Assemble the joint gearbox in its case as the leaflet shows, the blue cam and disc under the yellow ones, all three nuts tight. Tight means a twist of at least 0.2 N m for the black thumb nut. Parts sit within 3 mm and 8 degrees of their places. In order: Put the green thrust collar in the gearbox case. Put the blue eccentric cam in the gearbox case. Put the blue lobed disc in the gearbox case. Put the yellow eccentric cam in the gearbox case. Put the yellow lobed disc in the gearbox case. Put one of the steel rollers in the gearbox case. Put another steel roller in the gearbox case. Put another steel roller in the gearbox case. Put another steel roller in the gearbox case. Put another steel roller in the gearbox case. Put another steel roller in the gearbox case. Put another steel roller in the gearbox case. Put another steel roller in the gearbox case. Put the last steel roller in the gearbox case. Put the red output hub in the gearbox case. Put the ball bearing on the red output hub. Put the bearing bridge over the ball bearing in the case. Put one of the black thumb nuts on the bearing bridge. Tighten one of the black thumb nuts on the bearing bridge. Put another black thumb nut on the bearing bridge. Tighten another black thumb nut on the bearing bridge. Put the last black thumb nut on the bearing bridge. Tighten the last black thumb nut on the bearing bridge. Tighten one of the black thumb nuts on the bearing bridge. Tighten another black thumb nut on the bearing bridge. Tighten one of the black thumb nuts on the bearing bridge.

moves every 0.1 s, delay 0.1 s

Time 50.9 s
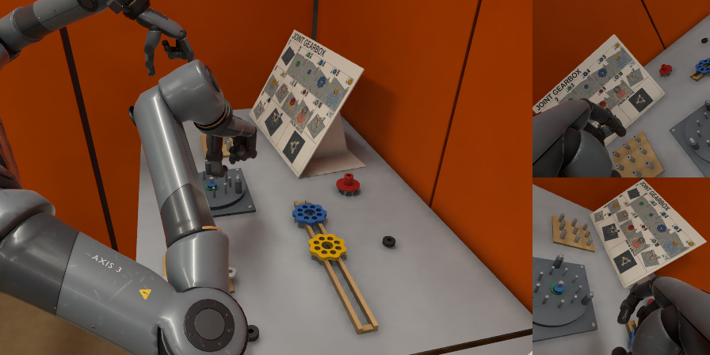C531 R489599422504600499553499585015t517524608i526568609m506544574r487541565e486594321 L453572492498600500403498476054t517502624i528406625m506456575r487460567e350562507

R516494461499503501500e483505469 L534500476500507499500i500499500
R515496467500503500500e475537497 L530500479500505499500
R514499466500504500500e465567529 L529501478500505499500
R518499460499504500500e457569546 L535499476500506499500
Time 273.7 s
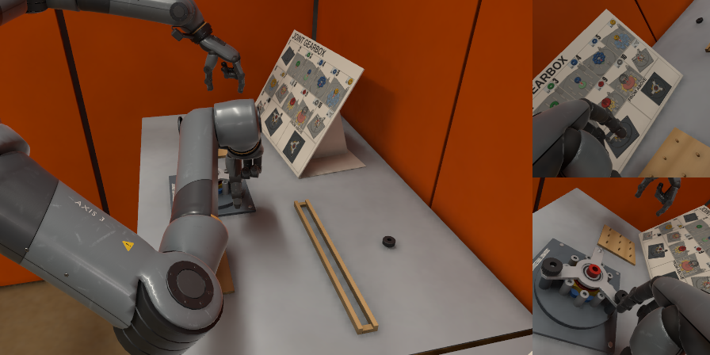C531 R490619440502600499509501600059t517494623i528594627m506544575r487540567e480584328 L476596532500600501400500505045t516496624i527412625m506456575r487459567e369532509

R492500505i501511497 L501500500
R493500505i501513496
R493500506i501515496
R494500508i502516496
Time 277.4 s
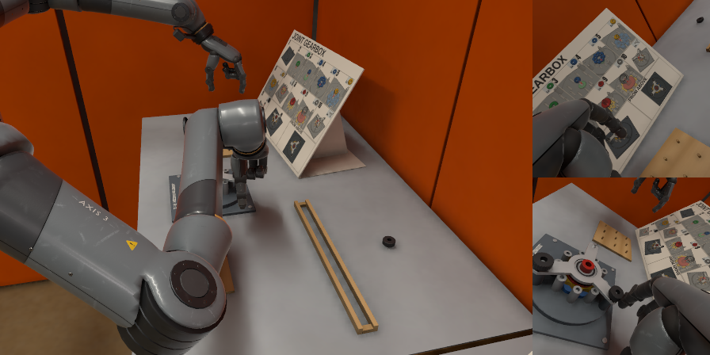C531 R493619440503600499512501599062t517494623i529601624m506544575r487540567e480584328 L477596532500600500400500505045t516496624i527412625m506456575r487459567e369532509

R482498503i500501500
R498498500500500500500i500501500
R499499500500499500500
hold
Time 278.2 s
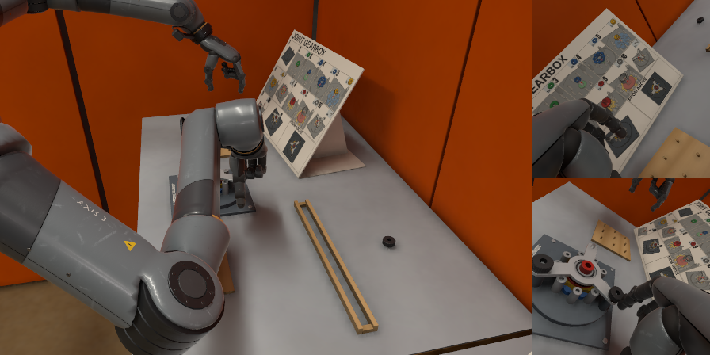C531 R492619439503600499513501599061t517494623i528599625m506544575r487540567e480584328 L476596532500600500400500505045t516496624i527412625m506456575r487459567e369532509

R504499496t500511500i499491500
R507498494t500512500i499489500
R506495496t500512500i499489500
R507493497500501500500t500512500i499489500
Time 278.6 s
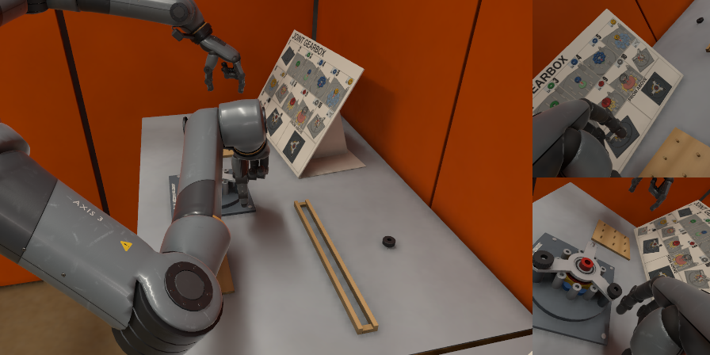C531 R494618438503600499512501599045t517505624i527589625m506544575r487540567e480583326 L476596532500600500400500505045t516496624i527412625m506456575r487459567e369532509

R513493496500504500500t500512500i499489500
R524495492500506500500t500510500i499489500
R537497488500509500500t500505499i499494499m500500499
R547499485500512500500t500496500i500498500m500499500
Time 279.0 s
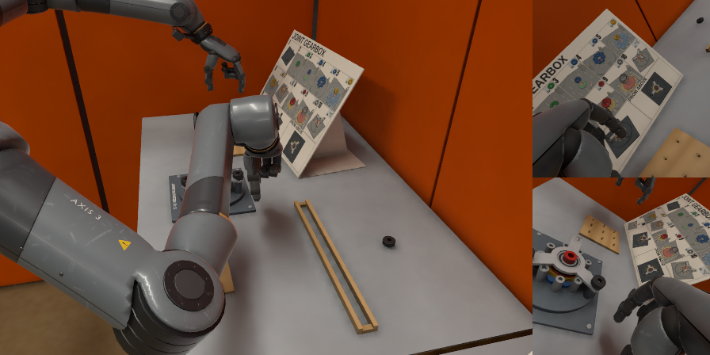C531 R502616435503600499519501598025t517518624i526575625m506544575r487540567e481581325 L476596532500600500400500505045t516496624i527412625m506456575r487459567e369532509

R553500482500514500500t500499500i500498500m500500501
R556500481500515499500t500506500i499491499m500500499
R557499481500515499500t501523496i498477494m500500497r500500497
R557499481500515499500t500502500i500501500m500501500r500500501 L499500500
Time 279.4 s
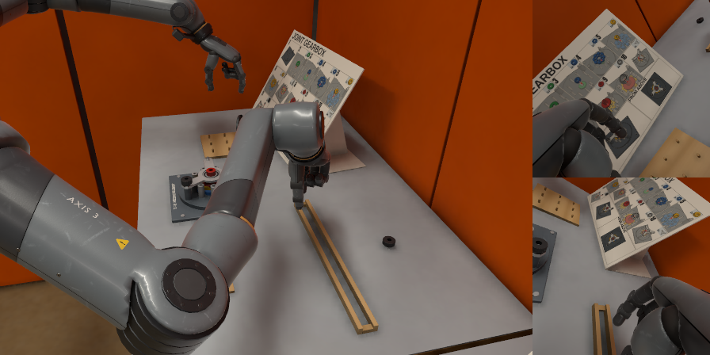C531 R529616427502600498542501591012t517525623i525564623m506544574r487540566e483578323 L476596532500600500400500505045t516496624i527412625m506456575r487459567e369532509

R557501481500515500500m500500501r500500501
R555505483500515500500 L499500501
R553511483500514499500
R547518484500513499500
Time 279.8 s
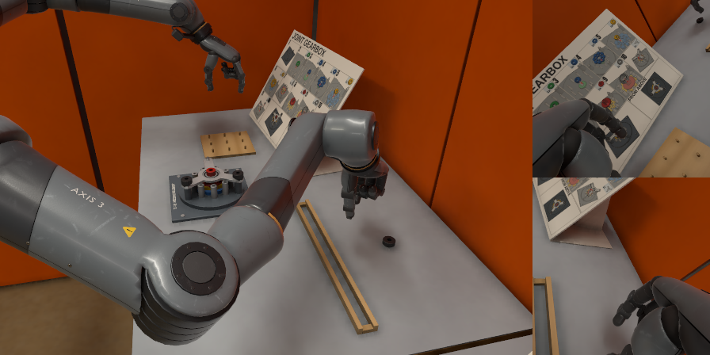C531 R553618419501600498561501580021t517521624i526572625m506544575r487540567e486576328 L476596532500600501400500505045t516496624i527412625m506456575r487459567e369532509

R538524487500511499500
R527524491500507499500 L500499499
R515519495499504499500 L501499499
R506511498
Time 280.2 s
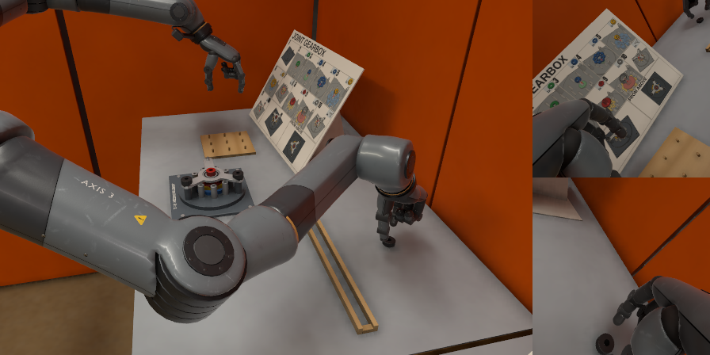C531 R566627415501600497570502572022t517520623i526572625m506544575r487540567e486576334 L476596532500600501400500505045t516496624i527412625m506456575r487459567e369532509

R501504499500501499500
hold
R500500500
hold
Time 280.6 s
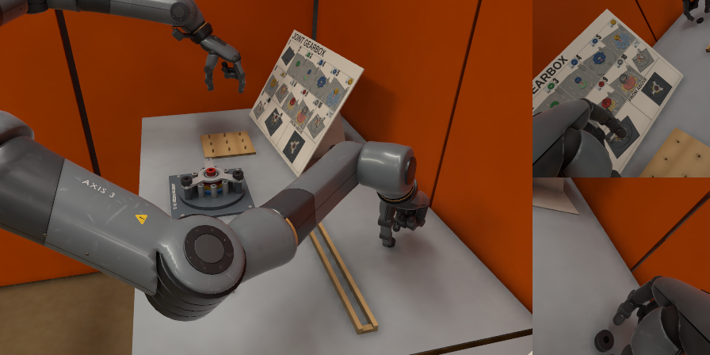C531 R566628414502600497570501571022t517520623i526572625m506544575r487540567e486577334 L476596532500600500400500505045t516496624i527412625m506456575r487459567e369532509

hold
R498500501500502500500
R498500502501505500500
R498505502501506500500
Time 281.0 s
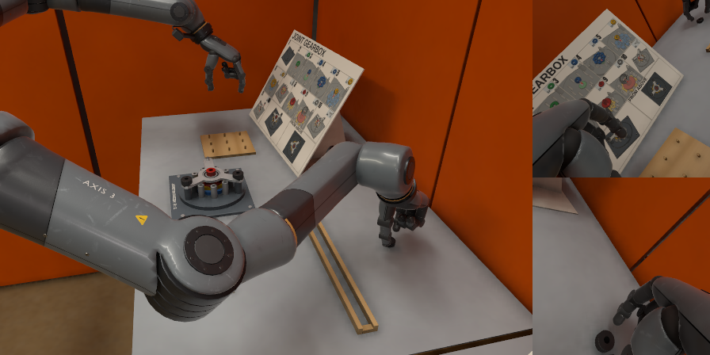C531 R566629415501600497573501569022t517520623i526572625m506544575r487540567e486577334 L476596532500600500400500505045t516496624i527412625m506456575r487459567e369532509

R498510502501505500500
R499512501
R500509499
R500505499
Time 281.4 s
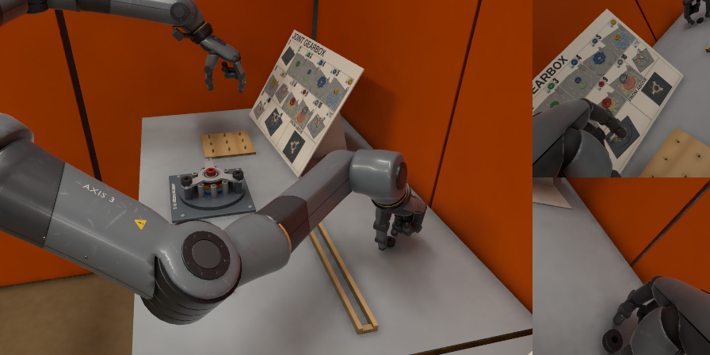C531 R566633416501600498576500565022t517520623i526572625m506544575r487540567e485579335 L476596532500600500400500505045t516496624i527412625m506456575r487459567e369532509

hold
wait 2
Rt500505500i500495500
hold
Rt500505500i500495500
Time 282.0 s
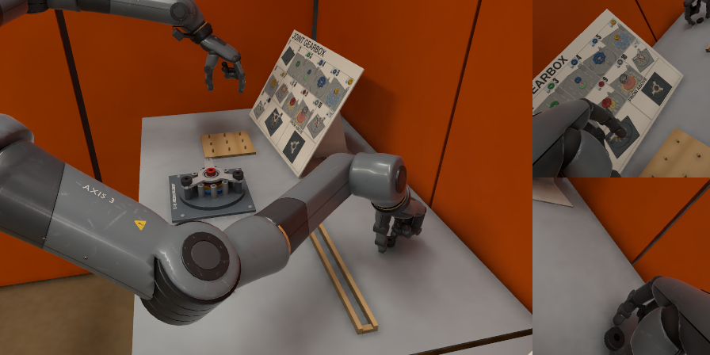C531 R566633415501600498576500565020t517521624i526571625m506544575r487540567e484580335 L476596532500600500400500505045t516496624i527412625m506456575r487459567e369532509

Rt500504500i500495500
Rt500504500i500495500
Rt500504500i500495500
Rt500501500i500498500
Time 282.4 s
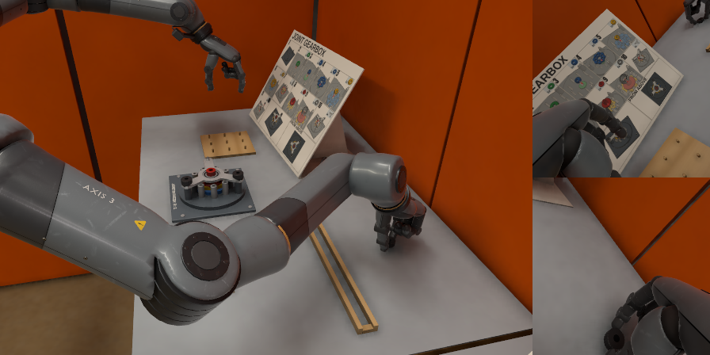C531 R566633415501600498576500565012t517527624i525565625m506544575r487540567e484580335 L476596532500600500400500505045t516496624i527412625m506456575r487459567e369532509

Rt501504499i500495498m500500499r500500499
Rt501508498i499491497m500500497r500500497
Rt501510497i499490497
Rt501511497i499490497m500500497r500500497
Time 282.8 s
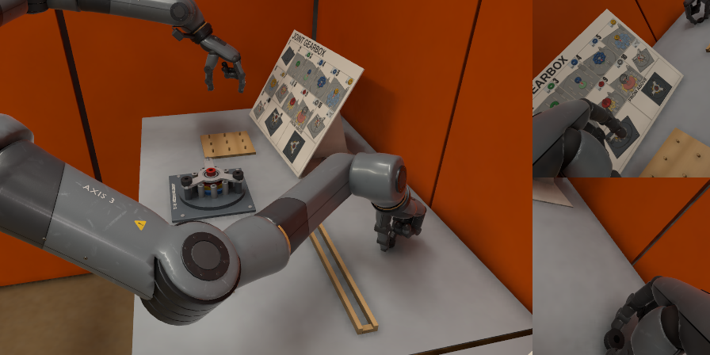C531 R566633415501600498576500565010t516528623i525563625m506544572r487540564e484580335 L476596532500600500400500505045t516496624i527412625m506456575r487459567e369532509

Rm500500497r500500497
Rm500500497r500500497
Rm500500497r500500497
hold
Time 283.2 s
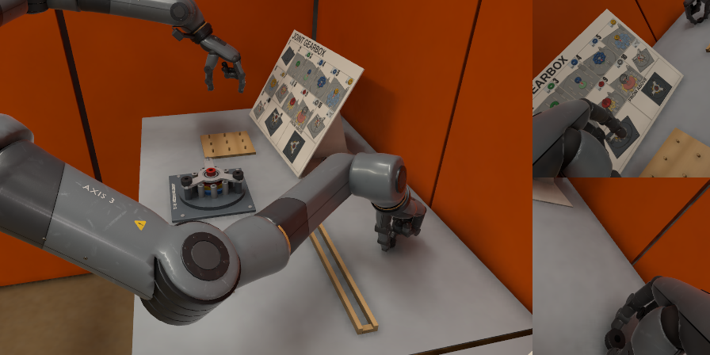C531 R566633415501600498576500565009t516528623i525563625m506544569r487540561e484580335 L476596532500600500400500505045t516496624i527412625m506456575r487459567e369532509

R499498500t503510498m500500497r500501497
R499495501
R496489503m500500497r500501498
R489481507
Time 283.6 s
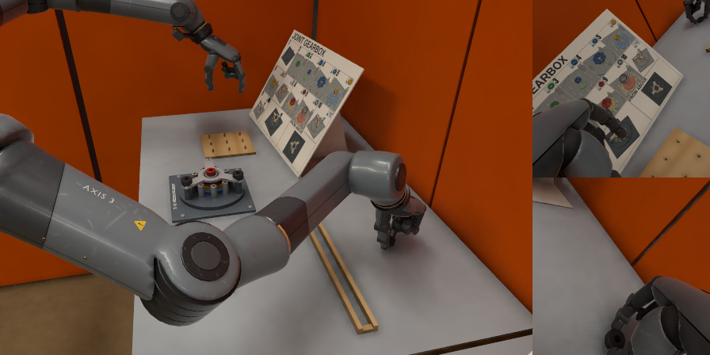C531 R565631416501600498576500565009t516528623i525563625m506544565r487541558e485579335 L476596532500600500400500505045t516496624i527412625m506456575r487459567e369532509

R478474513m500501498r500501499
R467468520
R458468526e500499497 L499500500
R452473530
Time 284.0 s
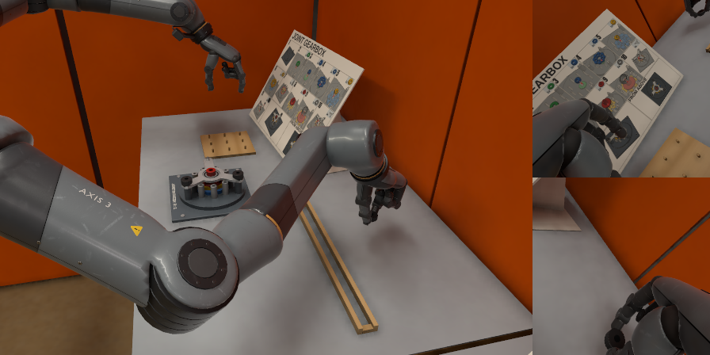C531 R552618424502600499576500565010t516528623i525563625m506545564r487542557e484579332 L476596532500600500400500505045t516496624i527412625m506456575r487459567e369532509

R449480533
R449487534
R449493534
R448497533
